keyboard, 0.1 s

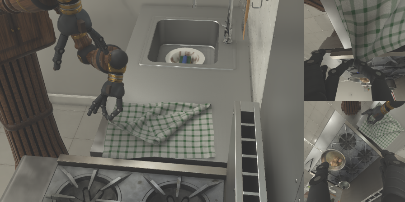R -237 642 984, 0 100 0, 80 0 60, 126, tips 0 -75 145, 23 74 147, 0 74 147, -23 74 147. L -218 1081 1205, -21 87 -46, 92 2 -39, 0, tips 0 7 145, 23 -78 145, 0 -5 148, -23 -78 145. Camera 1225, -3 64 77, 100 4 0

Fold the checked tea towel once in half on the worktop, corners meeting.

L> d2 r15 w9 e1 l1
